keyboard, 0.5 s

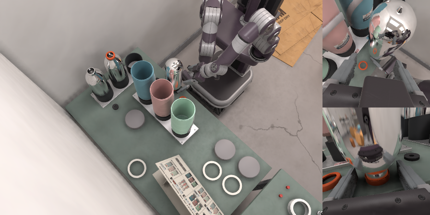R 23 1564 725, -84 5 -55, -55 -2 84, 86. L 100 1316 672, -60 77 22, 34 0 94, 83. Base. Camera 1574, -4 94 35, 100 4 0

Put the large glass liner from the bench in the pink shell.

R> d29 r10 w24 i4 l10
